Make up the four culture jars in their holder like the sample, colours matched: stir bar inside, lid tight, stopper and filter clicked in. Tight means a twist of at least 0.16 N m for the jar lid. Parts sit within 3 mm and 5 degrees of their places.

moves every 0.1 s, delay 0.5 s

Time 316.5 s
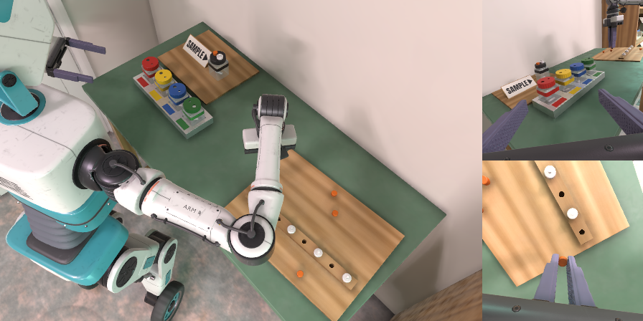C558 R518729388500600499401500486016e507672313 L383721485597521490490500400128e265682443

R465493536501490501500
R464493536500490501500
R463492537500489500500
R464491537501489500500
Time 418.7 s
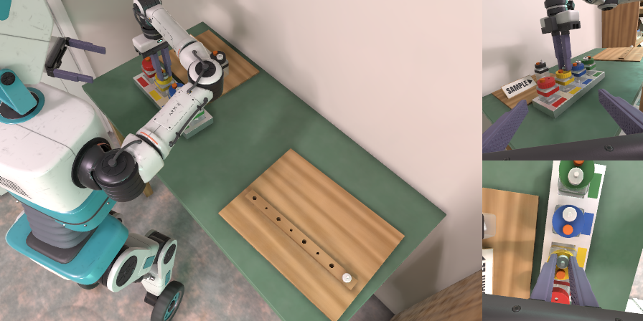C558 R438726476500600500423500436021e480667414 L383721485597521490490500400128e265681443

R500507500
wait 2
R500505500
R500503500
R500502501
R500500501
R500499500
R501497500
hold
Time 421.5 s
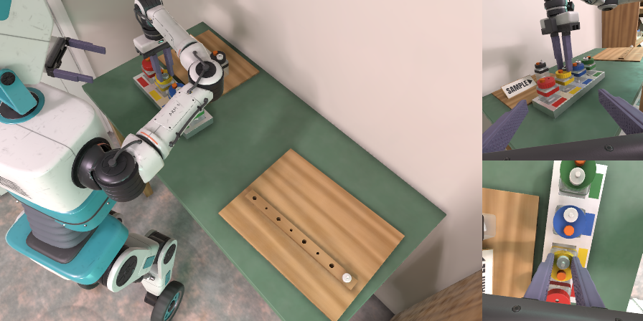C558 R439726476500600500423500436031e481668414 L383721485597521490490500400128e265681443

R518497481
R523500473
R526500466499500500504
R530499461
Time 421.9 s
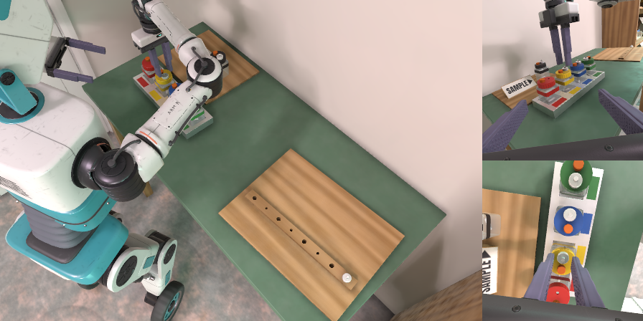C558 R439720476500600500423500436031e480665414 L383721485597521490490500400128e265681443

R533500459
R534501461
R534501463
R532500463
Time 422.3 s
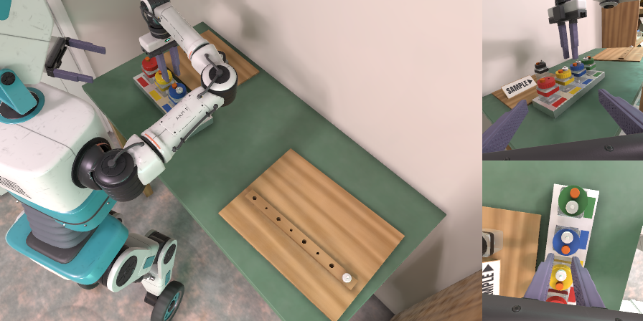C558 R447718466500600501423500436031e489664407 L383721485597521490490500400128e265681443

R532499461
R533498460
R534499459
R533502458
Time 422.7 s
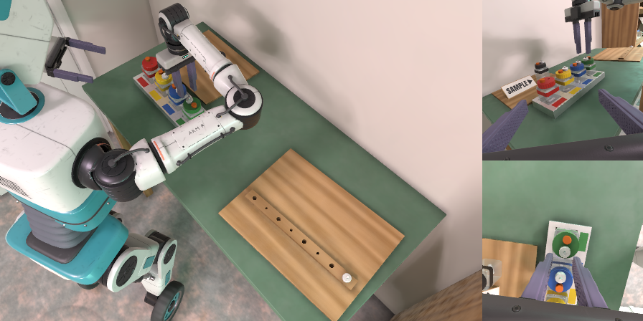C558 R462718449500600501423500436035e503666391 L383721485597521490490500400128e265681443

R533505458
R531507459
R528507459
R529507459
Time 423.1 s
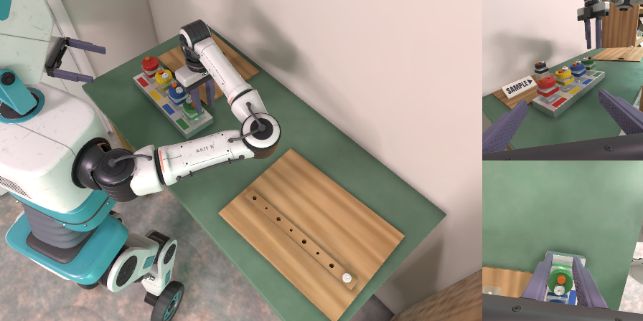C558 R476718432500600500423500436035e512668372 L383721485597521490490500400128e265681443

R532506458
R533505459
R532504461
R533505462
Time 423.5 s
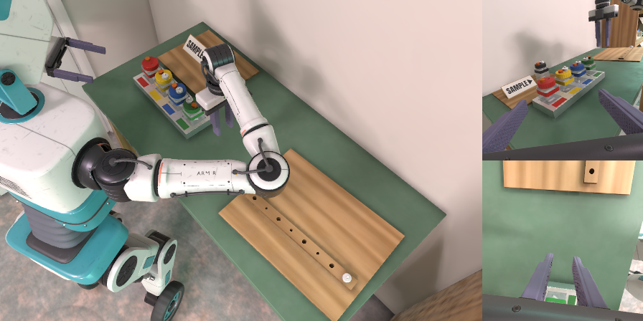C558 R490720414500600500423500436035e516670348 L383721485597521490490500400128e265681443

R534506461e483502463
R533507460e482503466
R532508460500500500504e481502469
R533507461e482500474
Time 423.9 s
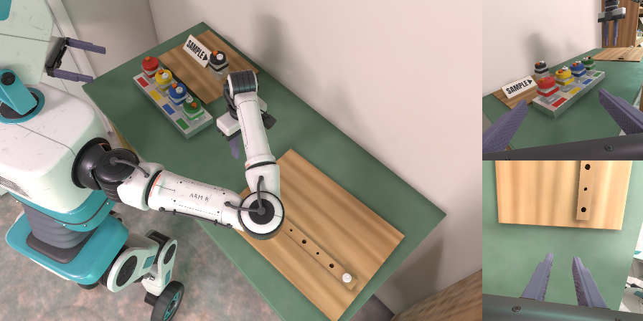C558 R504722396500600500423500436035e512670325 L383721485597521490490500400128e265681443

R533506461e484500478
R532506460e485500481
R532506459499500499497
R531506459
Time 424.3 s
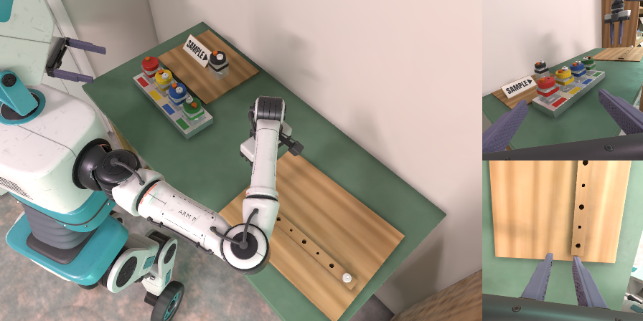C558 R519725379499600500423500436035e505671308 L383721485597521490490500400128e265682443

R530506459
R529506460
R529506461e494502494
R530505461e497503497
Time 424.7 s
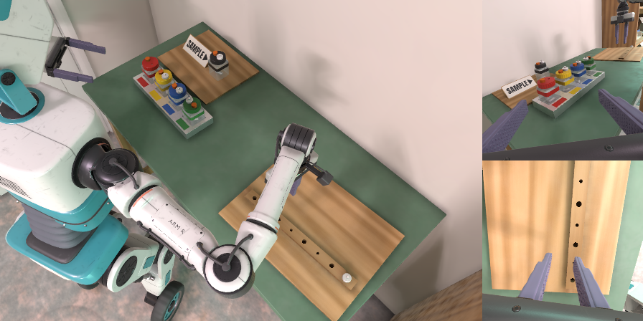C558 R535728359499600500423499436039e496671296 L383721485597521490490500400128e265681443

R531503461e500501500
R531502461e503500503
R529503461500500499504
R527505465
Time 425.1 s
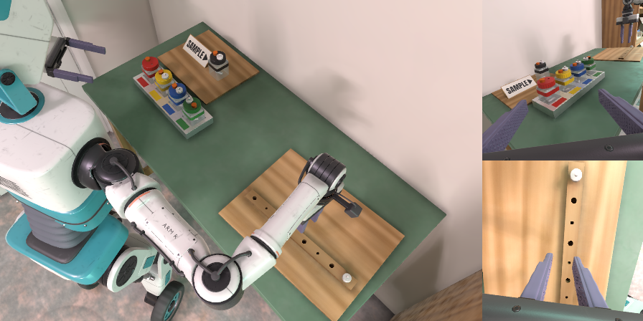C558 R546731344499600500423499436036e492670293 L383721485597521490490500400128e265681443

R524508471
R518514481499500499497
R512518489
R506517496
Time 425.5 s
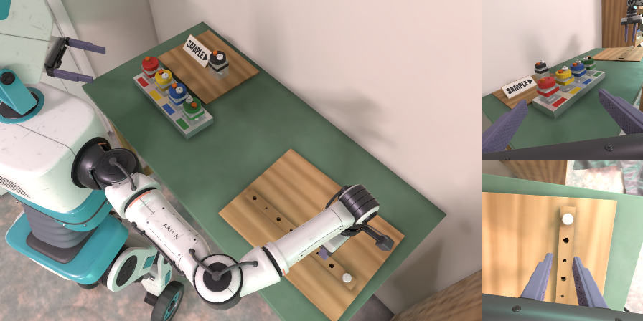C558 R560732327499600500423500436036e493671293 L383721485597521490490500400128e265681443

R503513499
R501509501
R500507501
R500507501
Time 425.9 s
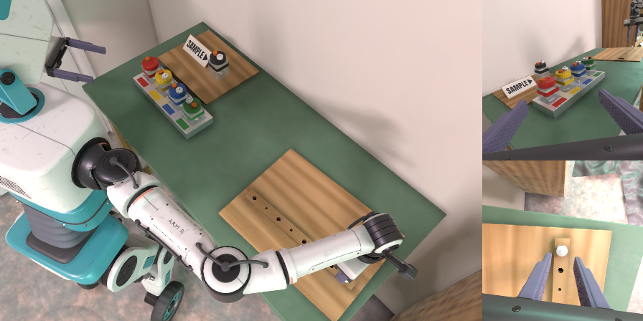C558 R569737315499600501423500436040e496670296 L383721485597521490490500400128e265681443

R500506500
R500505500
R500504499
hold
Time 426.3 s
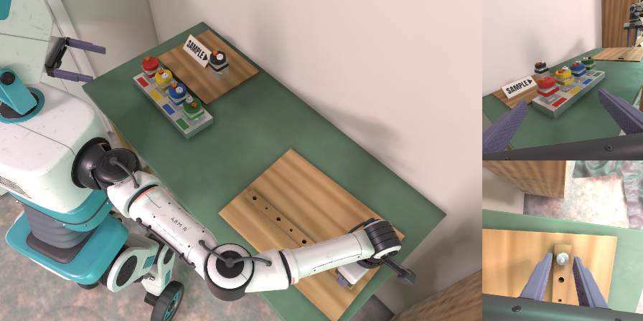C558 R570742315500600500423500436038e497671298 L383721485597521490490500400128e265681443

R501501500
hold
R500500501
hold
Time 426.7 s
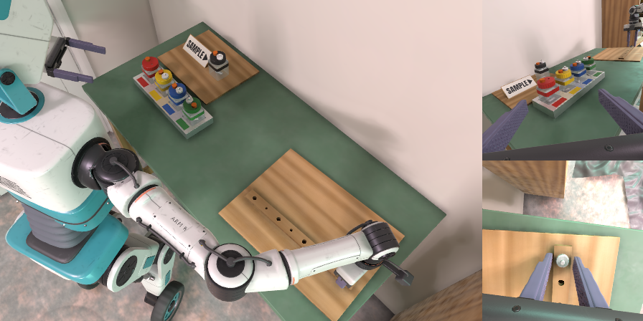C558 R570745315500600500423500436038e497671298 L383721485597521490490500400128e265681443

hold
R501499500500500500492
hold
hold
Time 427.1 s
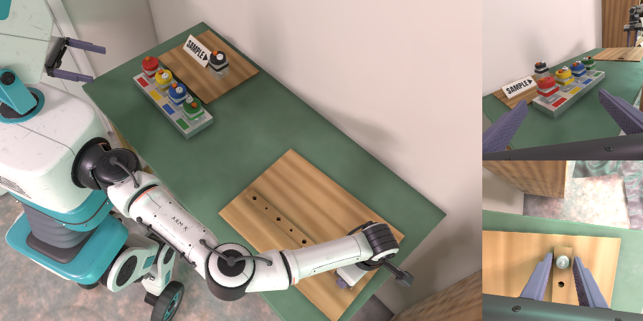C558 R570745315500600500423500436038e497671298 L383721485597521490490500400128e265681443

hold
R500501500500500500492
hold
R500500500500500500492
hold
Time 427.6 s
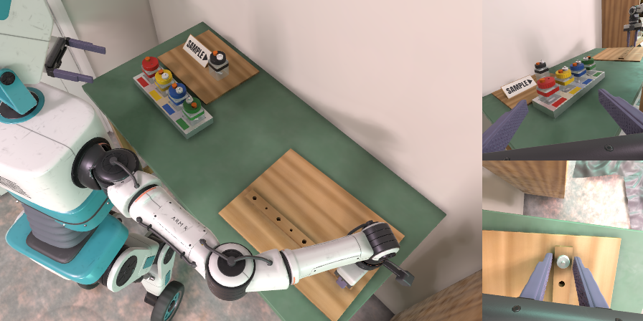C558 R570745315500600500423500436038e497671298 L383721485597521490490500400128e265681443

R500500500500500500492
Re500504500
hold
hold
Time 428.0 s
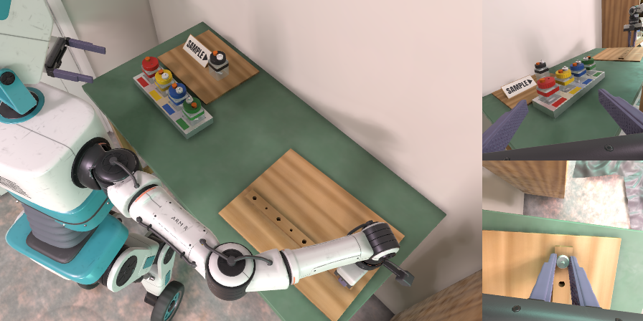C558 R570745315500600500423500436022e497671298 L383721485597521490490500400128e265681443

hold
R500493500
R500485501
R497479504
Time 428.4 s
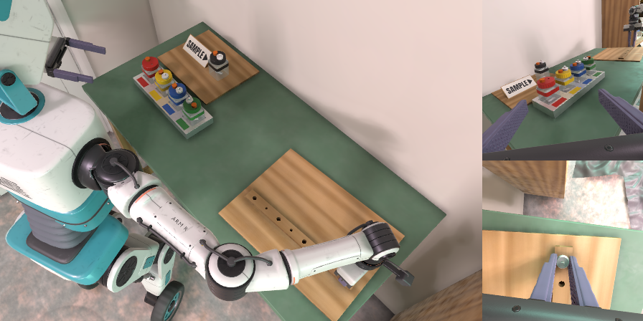C558 R570745315500600500423500436021e497671298 L383721485597521490490500400128e265682443

R494477508
R488482516
R481489524
R475493533e493502492
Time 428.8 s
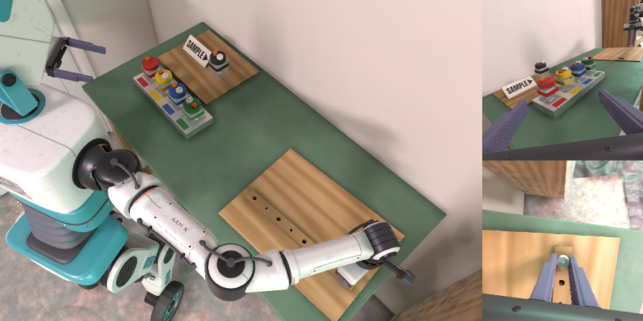C558 R570743315500600500423500436021e497672298 L383721485597521490490500400128e265682443

R471495539e494504494
R468495541e496502496
R466494540e498500498
R467492540e501500501
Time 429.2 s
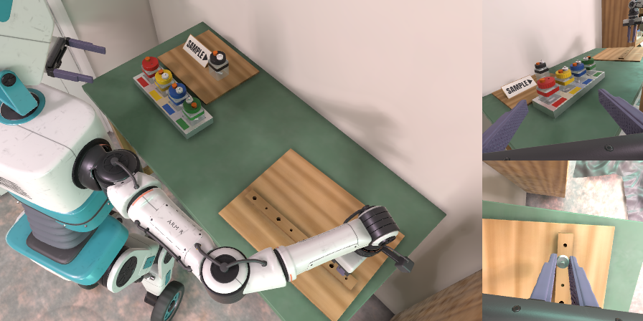C558 R566735320501600500423500436021e495670296 L383721485597521490490500400128e265682443

R467492541e504500504
R467492542e507500507
R468493541e510500510
R468493541e513501513
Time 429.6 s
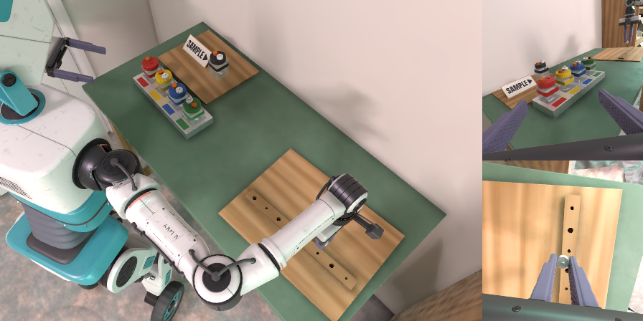C558 R551732339501600499423500436021e492671293 L383721485597521490490500400128e265682443

R468494542
R468495542
R467496541
R467494540
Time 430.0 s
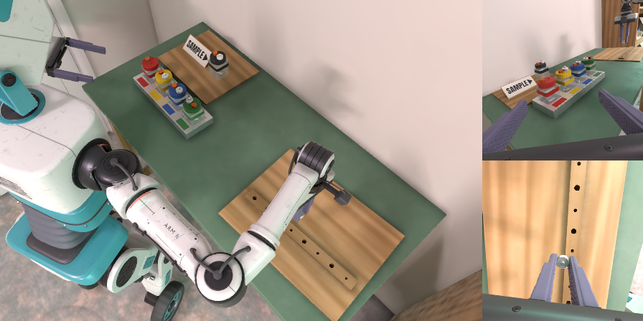C558 R537728356501600499423500436021e495671295 L383721485597521490490500400128e265682443

R469493539
R470493540
R470494541
R469494541
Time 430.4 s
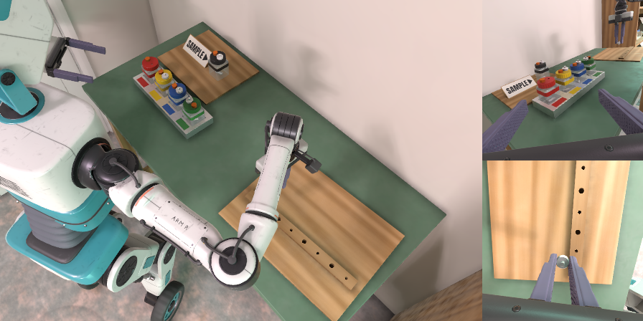C558 R525726372501600499423500436021e500671301 L383721485597521490490500400128e265682443

R467493540
R466491540
R465491540e509495550 Le500500500
R466493540e505493551
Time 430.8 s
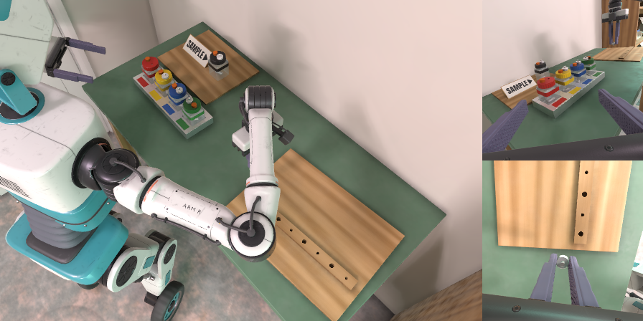C558 R511723390501600500423500436021e508670314 L383721485597521490490500400128e265682443

R468495540
R468497539
R468498540
R468498540
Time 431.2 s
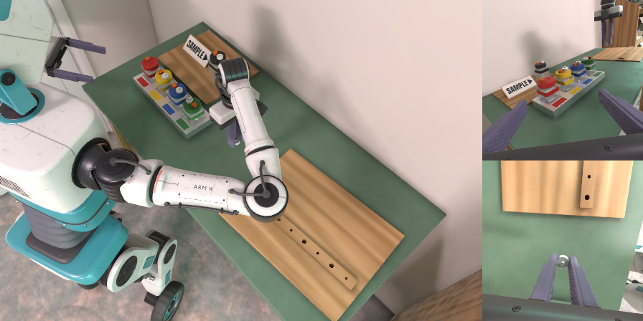C558 R496720407500600500423500436021e515670334 L383721485597521490490500400128e265682443

R468498541
R469498541
R468498541
R467498541
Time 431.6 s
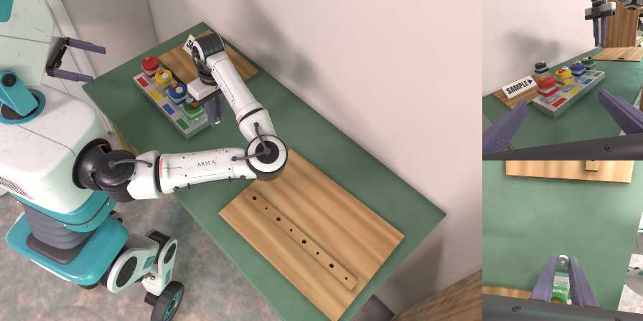C558 R482718425500600499423500436021e515668357 L383721485597521490490500400128e265682443

R466498540
R466500540
R467502541e468494537
R466503540
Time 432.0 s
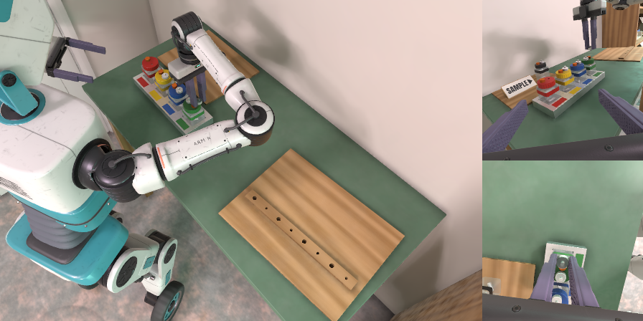C558 R467717442500600499423500436021e509666380 L383721485597521490490500400128e265682443

R465503539
R465503539
R467502539
R470500536
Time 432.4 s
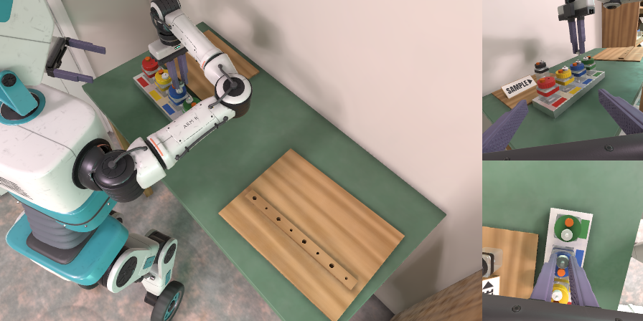C558 R452717460500600499423499436021e497665399 L383721485597521490490500400128e265682443

R473499531
R479499525
R486501518
R493507511
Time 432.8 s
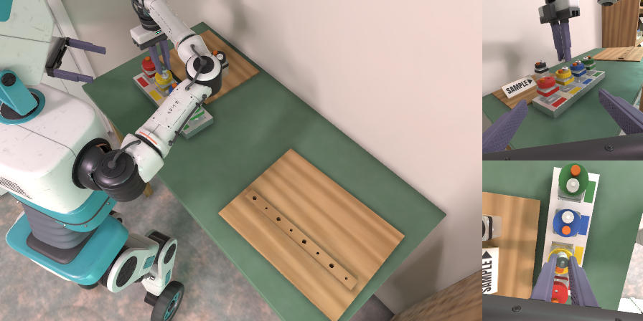C558 R437718477500600499423499436021e480663414 L383721485597521490490500400128e265682443

R498513505
R500512502
R501506502
R501503501
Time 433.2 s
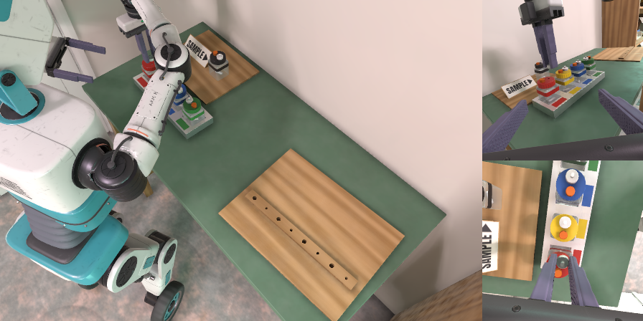C558 R426718489500600499423500436021e460662422 L383721485597521490490500400128e265682443

R501502500
R501502500
R501502500
R501502500
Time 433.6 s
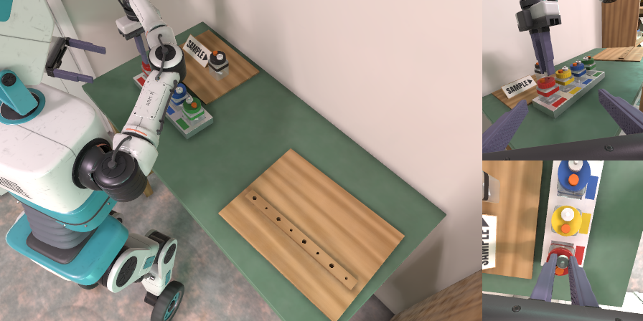C558 R425722491500600500423500436021e456664424 L383721485597521490490500400128e265682443

R501502500
hold
R500501500
hold
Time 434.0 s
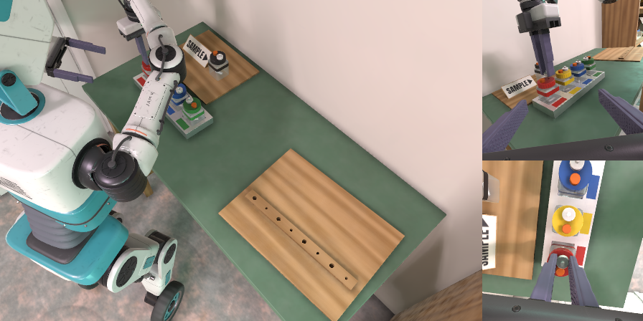C558 R425723491500600500423500436021e457664424 L383721485597521490490500400128e265682443

hold
hold
R500501501
R500502501
R500502500
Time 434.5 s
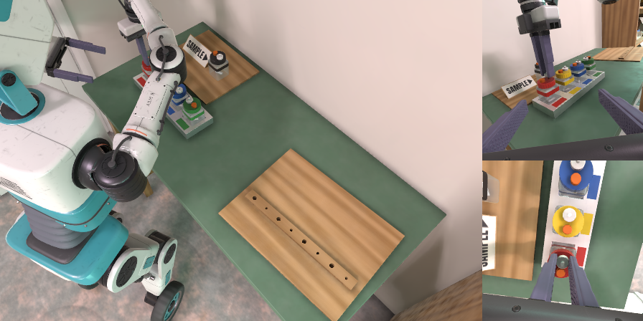C558 R425724491500600500423500436021e457665424 L383721485597521490490500400128e265682443

R500502499
hold
R500502500
hold
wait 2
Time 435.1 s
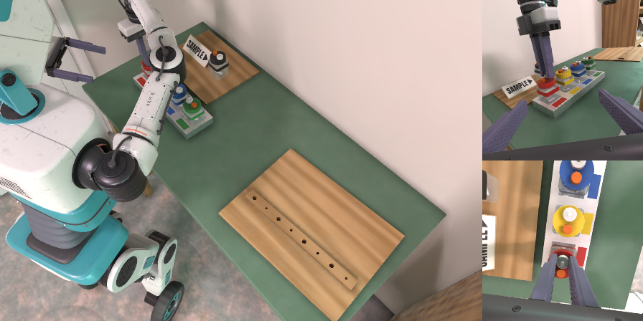C558 R425724492500600500423500436021e457665424 L383721485597521490490500400128e265682443

R500501500
R500503501
R500504501
R499503500
